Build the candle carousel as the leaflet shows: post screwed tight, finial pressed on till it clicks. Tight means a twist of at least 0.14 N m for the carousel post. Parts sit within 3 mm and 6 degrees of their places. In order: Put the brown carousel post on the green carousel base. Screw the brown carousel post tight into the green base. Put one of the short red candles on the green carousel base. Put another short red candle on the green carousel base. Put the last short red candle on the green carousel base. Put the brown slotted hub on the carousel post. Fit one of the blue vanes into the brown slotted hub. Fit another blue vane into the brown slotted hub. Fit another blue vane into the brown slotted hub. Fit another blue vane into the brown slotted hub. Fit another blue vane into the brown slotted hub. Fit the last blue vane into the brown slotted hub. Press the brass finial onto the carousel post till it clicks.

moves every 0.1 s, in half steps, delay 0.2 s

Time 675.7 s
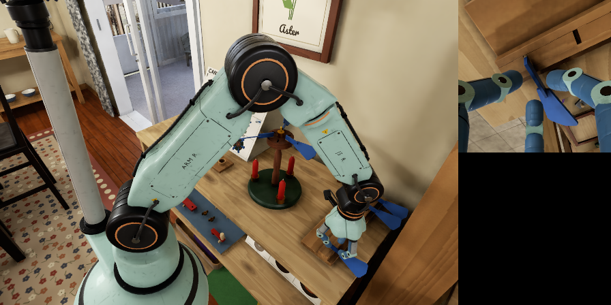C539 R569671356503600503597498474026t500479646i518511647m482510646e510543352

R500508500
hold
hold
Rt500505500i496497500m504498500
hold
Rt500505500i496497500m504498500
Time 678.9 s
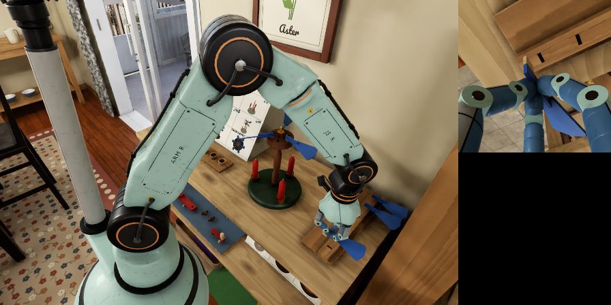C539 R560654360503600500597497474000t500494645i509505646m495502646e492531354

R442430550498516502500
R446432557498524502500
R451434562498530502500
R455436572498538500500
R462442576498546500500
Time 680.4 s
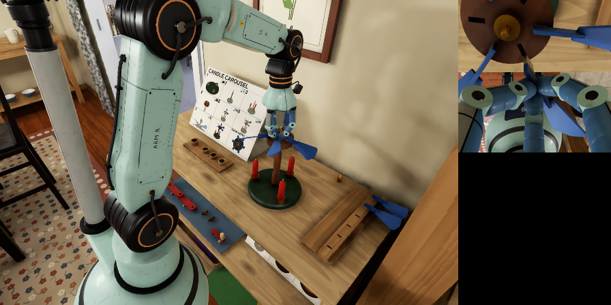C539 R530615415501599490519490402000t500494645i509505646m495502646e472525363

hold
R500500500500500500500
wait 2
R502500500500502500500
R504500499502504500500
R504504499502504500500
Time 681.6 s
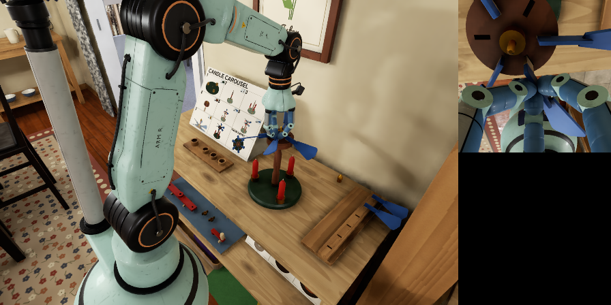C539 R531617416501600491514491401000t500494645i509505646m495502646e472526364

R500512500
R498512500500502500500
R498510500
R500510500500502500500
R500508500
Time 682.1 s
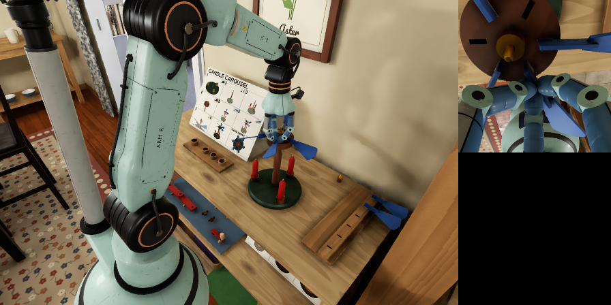C539 R531620416500600491512491401000t500494645i509505646m495502646e473526365

hold
R500500500
hold
hold
hold
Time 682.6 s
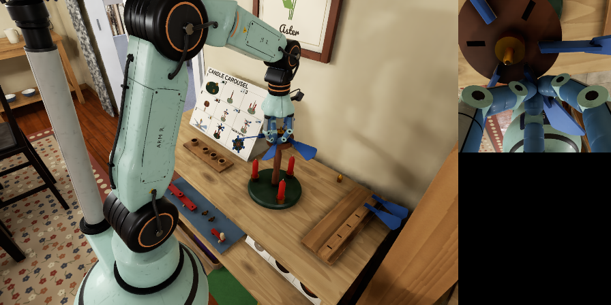C539 R531621416500600491512491401000t500494645i509506646m495502646e473526365

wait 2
Rt500516490i477486484m521489484
Rt500504498i494496497m505497497
Rt500498500i501501500m499501500
Rt500497500i503502500m497502500
Rt500495500i504502499m494504500
Rt500495500i504502499m494504500
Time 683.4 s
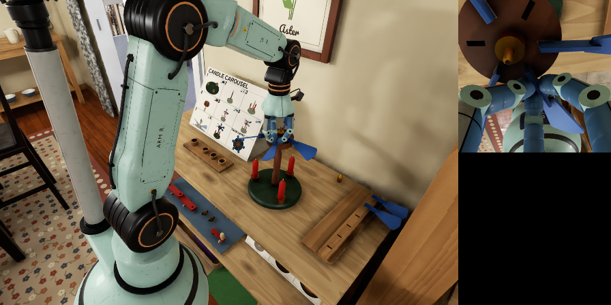C539 R531621416500600491512491401004t500491645i511507647m493503646e473526365

Rt500495501i502501500
hold
Rt500498501i500499500
Rm499501500
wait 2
R500486500
R502472500500498500500t500494500i504503500m495503500
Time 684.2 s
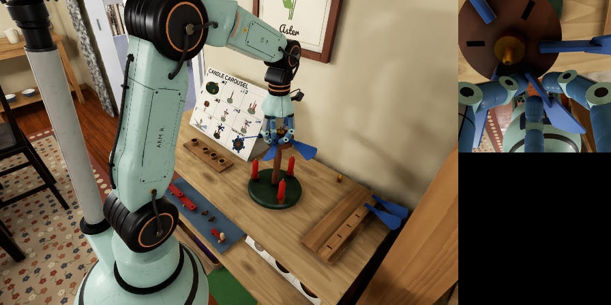C539 R531621416500600491512491401016t500485646i515508646m486508646e473526365

R508460499500490500500
R520454498502482500500
R550456495502474502500
R580466491502466502500
R600484489502464502500
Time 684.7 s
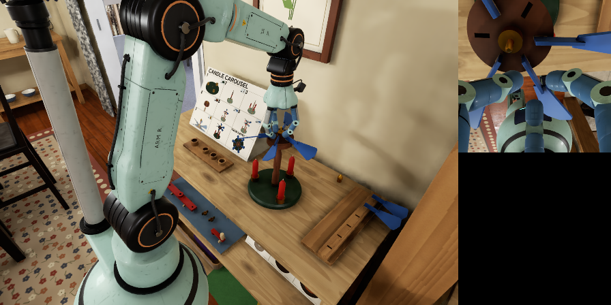C539 R534612416501600492521492403026t500479647i518511646m482510646e473526364

R605502486502464502500
R603524485502464500500
R599540485504462499500
R591554485504462499500
R584564482502464498500
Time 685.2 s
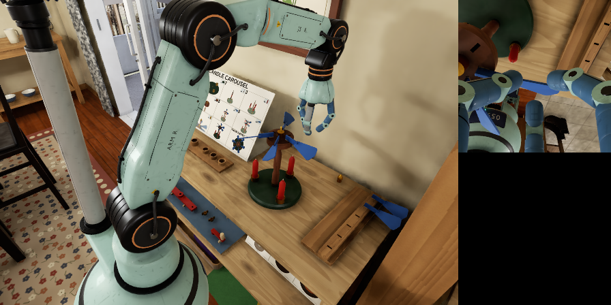C539 R561612413501600495553495415027t500479646i518511646m481511646e490534369

R580572481502464498500
R573578478502464498500
R569582475502466498500
R564582472504468497500
R563582470504470497500
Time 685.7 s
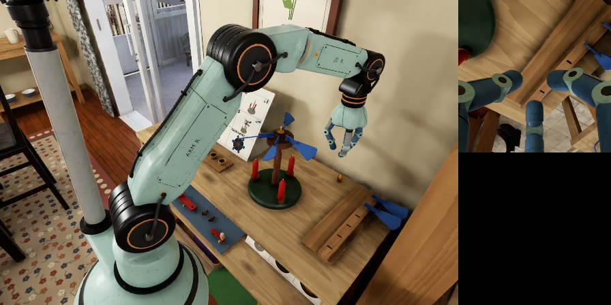C539 R583630408502600498578497438027t500479647i519511646m481511646e507547372

R563582466502472498500
R560582464502474498500
R558580463502478498500
R556576463502480498500
R549566468502482498500
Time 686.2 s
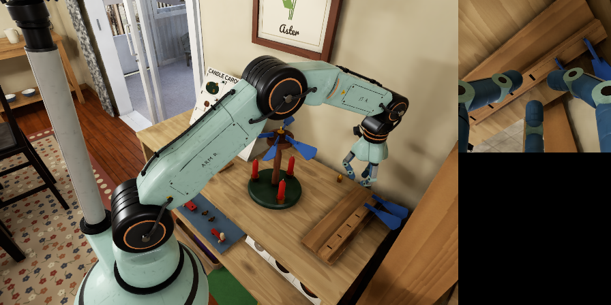C539 R600652399502600501592498461027t500479647i519511646m481511646e522563370

R534546477502486498500
R522530486502492498500
R509514494
hold
hold
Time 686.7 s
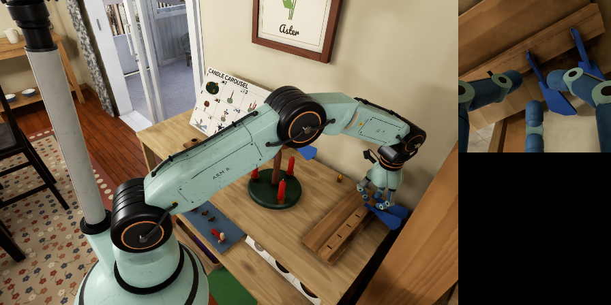C539 R610666393503600503596498472027t500479647i519511646m481511646e529573368

hold
R500506500500498500500
R500514502500496500500
R500526502
R500534502500498500500
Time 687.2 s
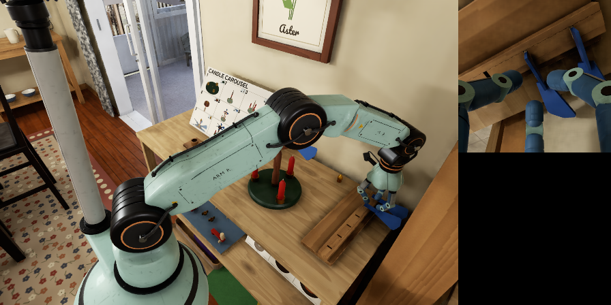C539 R610668393503600503596497474027t500479647i519511646m481511646e530574368

R500530500
R500518500
R498510500
hold
hold
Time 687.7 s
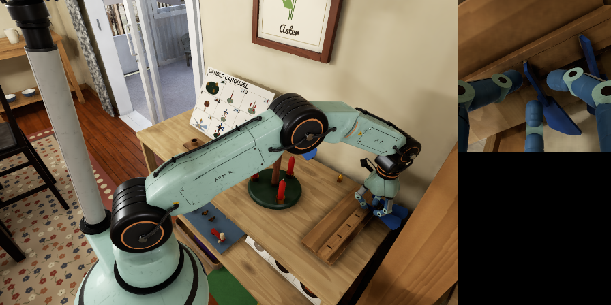C539 R610674393503600503597498475027t500479647i519511646m481511646e531577369

Rt500505500i496497500m504498500
hold
Rt500505500i496497500
Rt500505500i496498500m504498500
Rt500505500i496498500m504498500
Rt500505500i496498500m504498500
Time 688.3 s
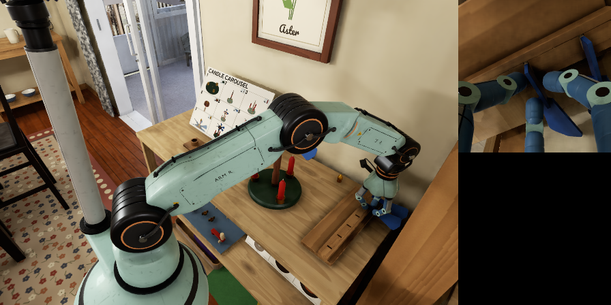C539 R610674393503600503597498475017t500484647i515508647m485509646e531577369

Rt500505500i495497500m504498500
Rt500505500i495497500m504498500
Rt500500499i499500500m504497500
Rt500499500i500500499m505497500
Rm505497500
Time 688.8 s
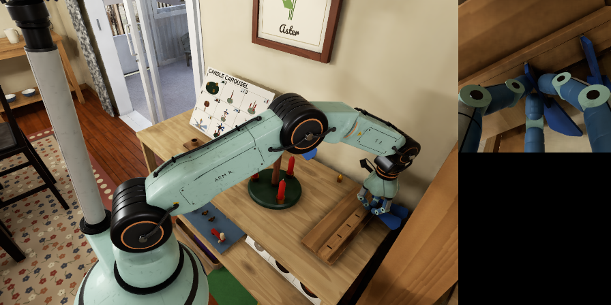C539 R610674393503600503597497475006t500491647i510506648m490506647e531576369

Ri497498499
Rt500510494i485491491m513493491
Rt500520488i473485481m524487480
Rt500526482i467481471m531484471
hold
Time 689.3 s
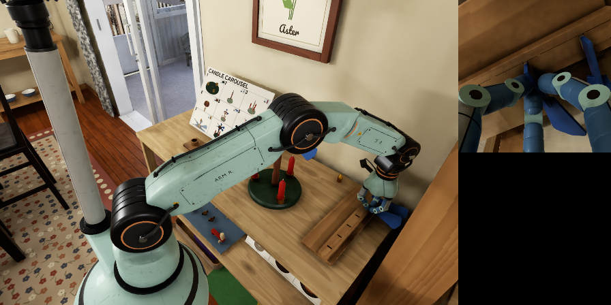C539 R610674393503600503597498475001t500491646i510505647m494502646e531577369

hold
R502490500
R502480498
R502474498
R500470498500496500500
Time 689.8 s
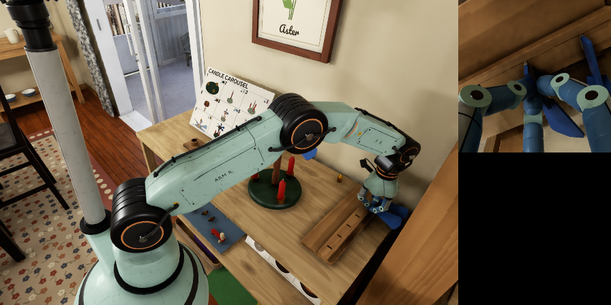C539 R610672393503600503597497475000t500493645i509505646m495501646e531576368

R494460503498482500500t500523484
R487450508498464500500
R469436520498446502500
R455426529498432502500
R444424535498428500500
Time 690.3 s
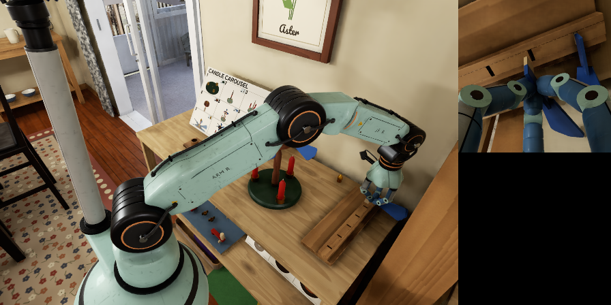C539 R608662394503600503600497494000t500493645i509505646m495501646e526568369

R438424540498426500500
R435424543498426500500
R435426545500428502500
R435428545500428502500
R435430545500430502500
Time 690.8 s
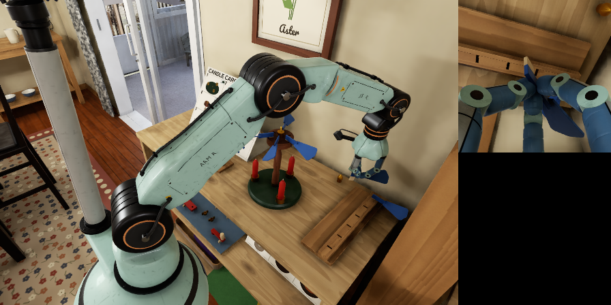C539 R592641404501600503581497559000t500493645i509505646m495501646e513551371

R433430545500428502500
R433432543500428500500
R433432543500426500500
R431434544500426502500
R427436546502422502500
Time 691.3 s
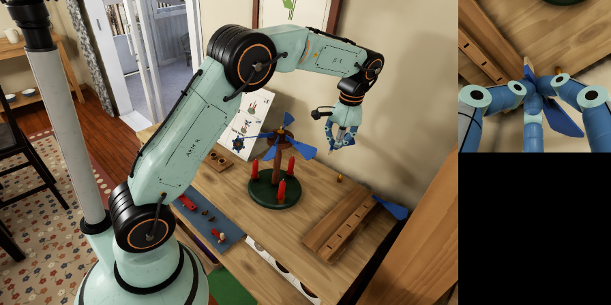C539 R574622416499600503526497596000t500493645i509505646m495501646e499540372

R425440545502420502500
R419448546502418502500
R415462545504418501500
R410486541505420503500
R409510537505424503500
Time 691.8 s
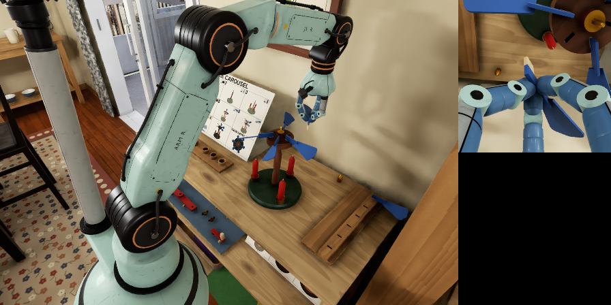C539 R552606428496600503453495588000t500493645i509505646m495501646e486533372

R422534531505432503500
R439548522505444503500
R466544513505460503500
R485532505502474502500
R496516501502488502500
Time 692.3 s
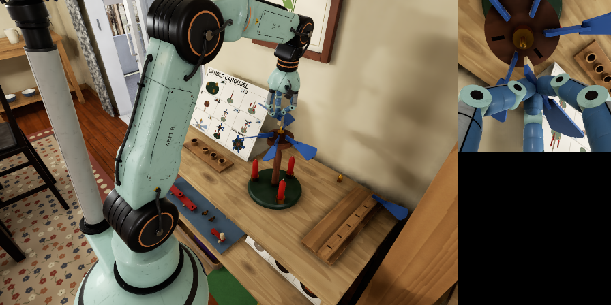C539 R532612436492600504410491543000t500493645i509505646m495501646e479530372

hold
R500500500500500500500
hold
hold
hold
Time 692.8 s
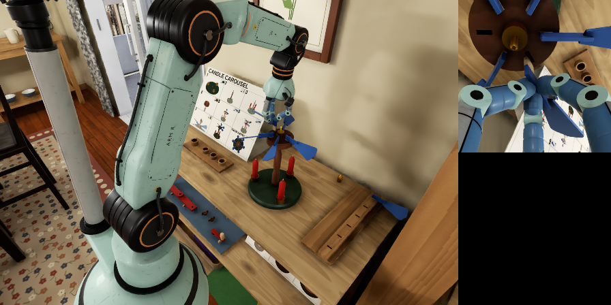C539 R531615436491599504407490535000t500493645i509505646m495501646e479530372

R500500498
R499500496502500498500
R499504496
R497508496
R500510500
R500510502
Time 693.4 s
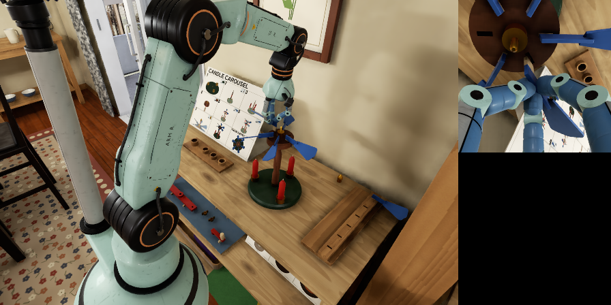C539 R531616436492600505407490535000t500493645i509505646m495501646e479530372

R500510500
R500512500t500521486i471483476m527486476
R500512500t500516490i476486483m522489483
R500512500
R500512500
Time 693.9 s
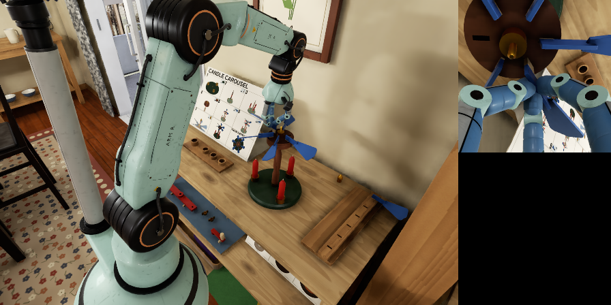C539 R531619436492600505407490535000t500493645i509505646m495501646e479530372

R500510500
R500508500
hold
R500500500t500520487i472483477m526487478
Rt500521486i471482476m527486476
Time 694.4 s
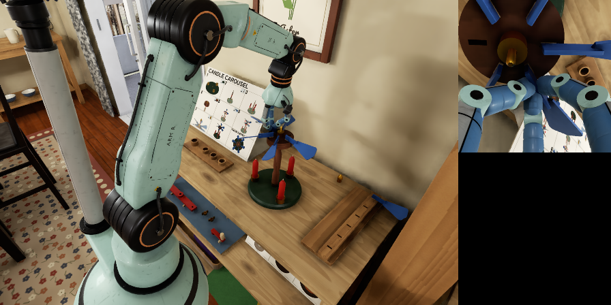C539 R530621436492600505407490535000t500493645i509505646m494501646e479531373

hold
Ri471483476
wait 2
Rt500517489i476486482m523489482
Rt500507496i490494494m509495494
Rt500499500i501500500m499500500
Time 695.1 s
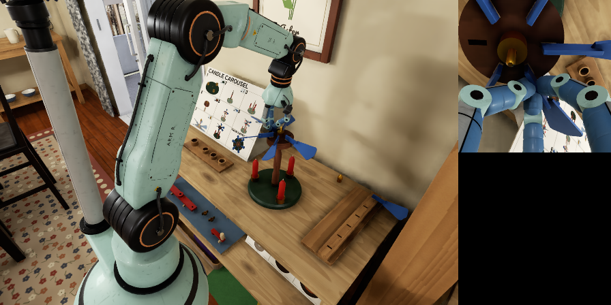C539 R530621436492600505407490535000t500493645i509505646m494501646e479531373

R500500500t500497500i502501500m498501500
Rt500495500i503502500m496502500
Rt500496500i504502499m494505500
Rt500496501
Ri502501500m496504501
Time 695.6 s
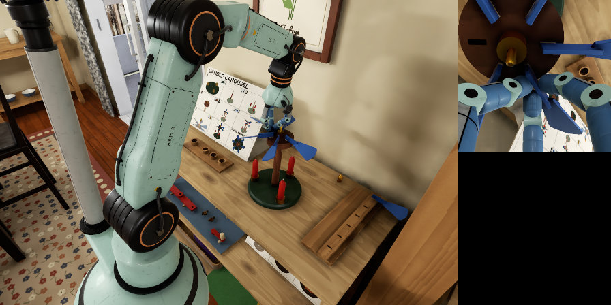C539 R530621436492600505407490535009t500487645i512508646m490504646e479531373

Rt500498501
hold
hold
R500488500i499499500
R504474499500504500500t500494500i504502500m495503500
R520458498500520498500
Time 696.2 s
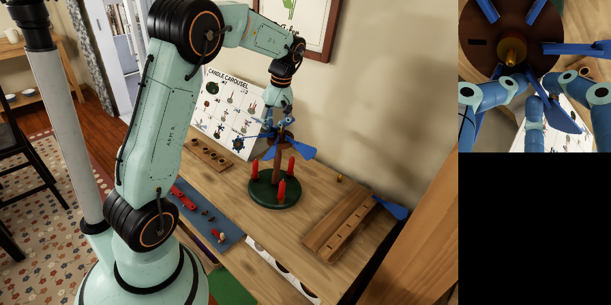C539 R530621436491600505407490535016t500485647i514509646m486507647e479530372

R544454496498540498500
R573474490496558499500
R594504482496572499500
R601524473496580501500
R596538468498582500500
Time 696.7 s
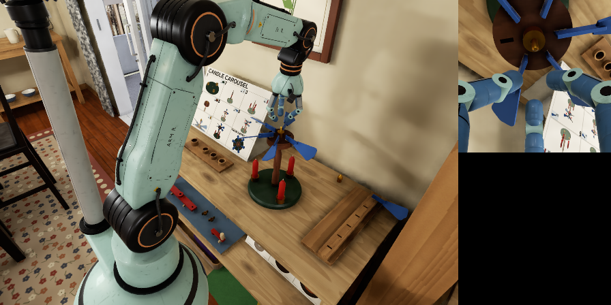C539 R542612434494600505424493565026t500479647i518511646m481510647e485533374

R589548463498584498500
R584554460498584498500
R580558458498584500500
R578562459500584500500
R576564459500584500500
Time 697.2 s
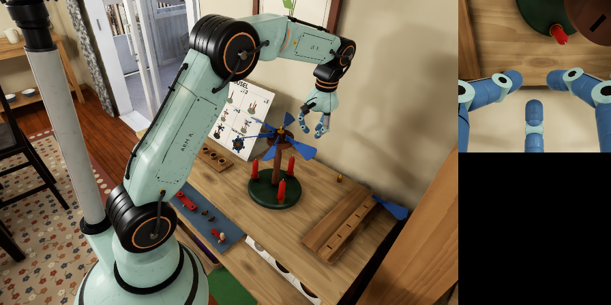C539 R568624425498600505493495600026t500479647i518511646m481510647e500542375

R575566457500586500500
R576566459500586500500
R576566463500586500500
R579566465502586500500
R581564466504584499500
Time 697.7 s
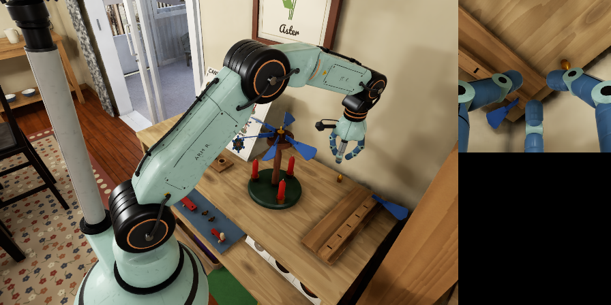C539 R588642414500600505567496574026t500479647i518511646m481510647e515556375

R582562468504584499500
R582560472502582500500
R577556475504574499500
R567550475504566497500
R547536481502548498500
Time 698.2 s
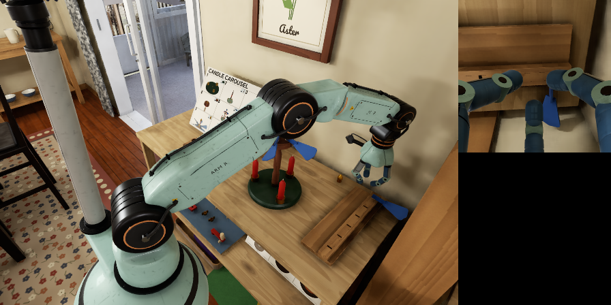C539 R611659406503600505600496505026t500479647i518511646m481510647e530579373

R530524486502530498500
R513510495
R504502499502504500500
hold
hold
